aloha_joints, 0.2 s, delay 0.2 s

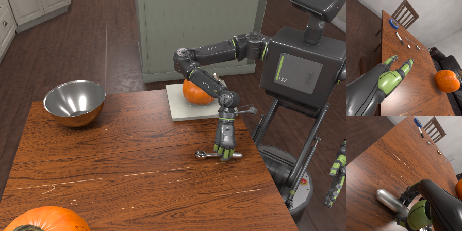R joints 81 46 -92 119 50 -62 42, 464 -107 19, 7 -12 -99, 80 60 -1, 22, tips 15 24 125, 24 62 126, 6 61 125, -10 40 66, -22 39 60. L joints 21 66 -23 134 29 -47 145, 491 198 176, 56 -81 -16, -75 -58 33, 49, tips 69 -88 86, 34 -146 93, 6 -157 98, -22 -146 96, -50 -124 81. Torso joints 282. Camera 1224 196 904, -62 -44 -65, -59 81 0
[0.363, 1.149, -0.405, 2.347, 0.506, -0.821, 2.536, 0.51, 0.069, -0.088, 0.086, 0.034, -0.146, 0.093, 0.006, -0.157, 0.098, -0.022, -0.146, 0.096, -0.050, -0.124, 0.081, 1.407, 0.799, -1.603, 2.074, 0.873, -1.085, 0.741, 0.23, 0.015, 0.024, 0.125, 0.024, 0.062, 0.126, 0.006, 0.061, 0.125, -0.010, 0.040, 0.066, -0.022, 0.039, 0.060, 0.282]

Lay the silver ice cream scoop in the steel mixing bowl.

[0.363, 1.149, -0.405, 2.348, 0.506, -0.821, 2.537, 0.50, 0.069, -0.088, 0.086, 0.034, -0.146, 0.093, 0.006, -0.157, 0.097, -0.023, -0.148, 0.093, -0.050, -0.124, 0.081, 1.428, 0.807, -1.583, 2.089, 0.896, -1.111, 0.755, 0.03, 0.017, 0.049, 0.118, 0.022, 0.049, 0.122, 0.005, 0.052, 0.121, -0.010, 0.040, 0.061, -0.020, 0.039, 0.055, 0.282]
